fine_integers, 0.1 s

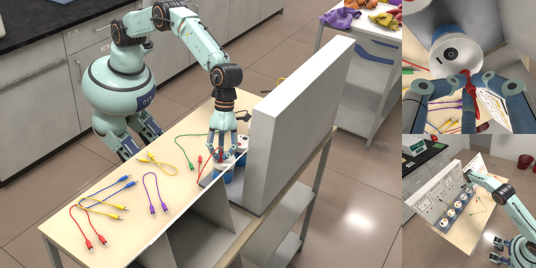R 593 -383 126, 14 -31 -94, 43 -84 34, 8, tips 0 -12 145, 11 5 145, -11 5 145. Base. Camera 1003 -1303 984, -37 70 -61, 88 48 2
59287,-38275,12650,27221,6542,878,789,0,-1186,14495,1063,522,14510,-1082,550,14498,0,0,0

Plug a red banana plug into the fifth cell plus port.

59288,-38264,12664,27209,6539,885,796,0,589,13474,-1324,-752,12809,1299,-724,12799,-8,1,0
